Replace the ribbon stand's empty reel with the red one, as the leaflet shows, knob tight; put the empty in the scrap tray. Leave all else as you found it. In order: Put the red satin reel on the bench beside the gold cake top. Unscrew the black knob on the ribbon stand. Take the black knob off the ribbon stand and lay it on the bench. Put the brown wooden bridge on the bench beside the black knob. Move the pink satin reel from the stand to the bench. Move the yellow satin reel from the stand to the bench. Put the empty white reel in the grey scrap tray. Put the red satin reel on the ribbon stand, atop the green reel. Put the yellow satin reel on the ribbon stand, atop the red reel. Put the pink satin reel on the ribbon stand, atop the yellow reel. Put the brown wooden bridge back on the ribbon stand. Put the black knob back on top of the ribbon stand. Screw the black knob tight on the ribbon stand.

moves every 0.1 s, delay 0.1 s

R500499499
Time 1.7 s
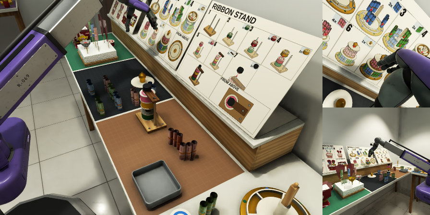C538 R481589503500600500594500535093t515490622i521603619m504605623r487605619l472601598e443550472

hold
Ri501500500r500493502l500498501
Ri502500500m501500500r500464501l501481507
Rm502500500r501442485l504457503
Rm502500500r503438464l509439482
Ri501500500r504460461l509451468
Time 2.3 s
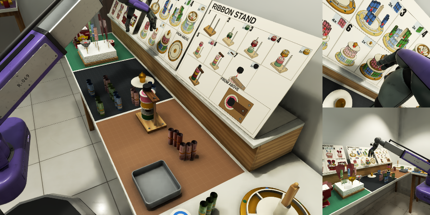C538 R481589503500600500594500535093t515490622i523603619m505605623r487572621l473582605e443550472

Rr503483471l507473470
Rr501496487
hold
Rr500500498l501500498
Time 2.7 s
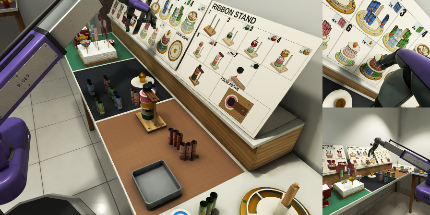C538 R481589503500600500594500535093t515490622i524603619m506605623r491532581l481533574e443550472

Rr500500498l501500498
hold
Re500499500
Re500499500
Re500499500
R499501498e500501499
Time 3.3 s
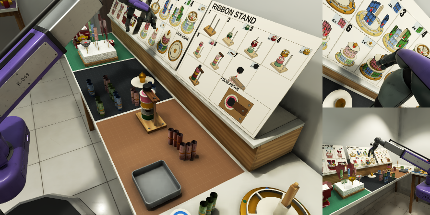C538 R481589503500600500594500535093t515490622i524603619m506605623r491532578l481532571e443550472

Re499500499
Re499499500
R500499499e499498500
Re500498500
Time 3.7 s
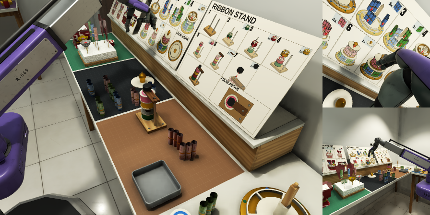C538 R481589503500600500594500535093t515490622i524603619m506605623r491532578l481532571e442550472

Re500499500
Re499497500
Re499498500
Re498497500
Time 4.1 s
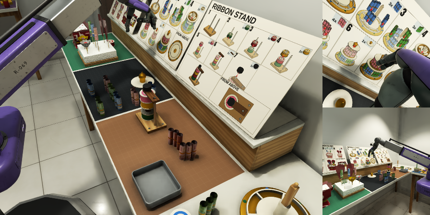C538 R481589503500600500594500535093t515490622i524603619m506605623r491532578l481532571e442549471

Re499497500
Re500497499
Re500498500
Re500498500
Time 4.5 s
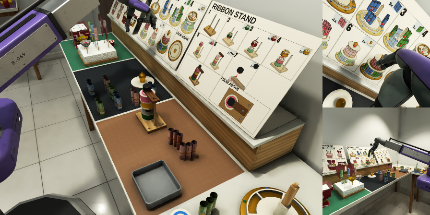C538 R481589503500600500594500535093t515490622i524603619m506605623r491532578l481532571e442547471

Re499497500
Re499496499
Re499497500
Re499496499
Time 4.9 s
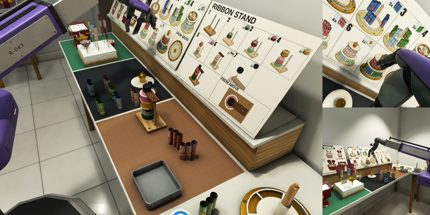C538 R481589503500600500594500535093t515490622i524603619m506605623r491532578l481532571e442546471

Re499497500
Re499496499
Re499497500
Re499497500
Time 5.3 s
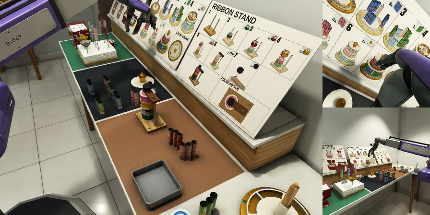C538 R481589503500600500594500535093t515490622i524603619m506605623r491532578l481532571e441545470

Re499497500
Re499496500
Re499496500
Re499496500
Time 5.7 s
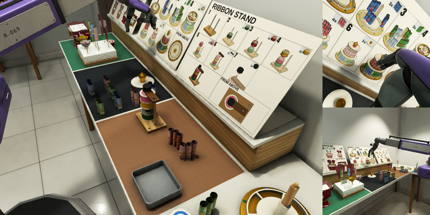C538 R481589503500600500594500535093t515490622i524603619m506605623r491532578l481532571e441544470

Re499496500
R500498499e499496500
Re500497500
Re499497499
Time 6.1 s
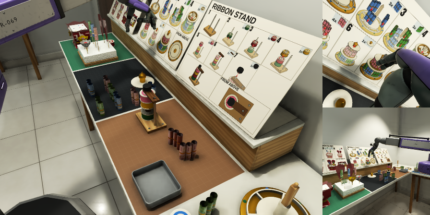C538 R481589503500600500594500535093t515490622i524603619m506605623r491532578l481532571e441542470

Re499497500
hold
Re499498500
hold
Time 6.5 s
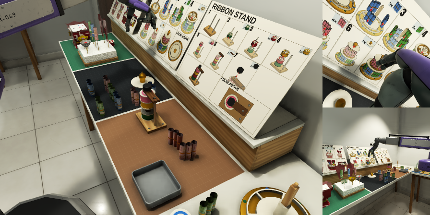C538 R481589503500600500594500535093t515490622i524603619m506605623r491532578l481532571e441541470

hold
hold
hold
hold
